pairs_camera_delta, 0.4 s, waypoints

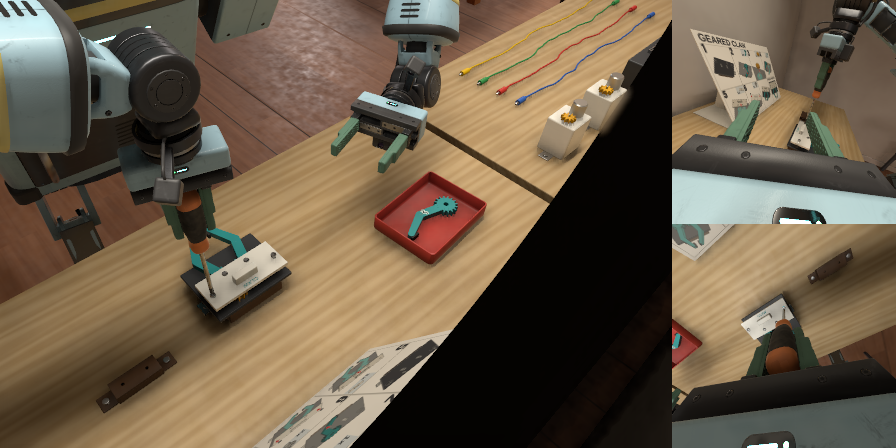R -178 -1 647, -2 68 73, -91 29 -29, 29. L 36 -101 757, -48 64 -60, -88 -36 31, 66. Base. Camera 688, 2 -68 -74

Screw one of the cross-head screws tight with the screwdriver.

R: position x=+0 y=-1 z=-1 rotation rx=+0.2 ry=-6.0 rz=-6.5 grip=-29 | L: position x=+0 y=+0 z=+0
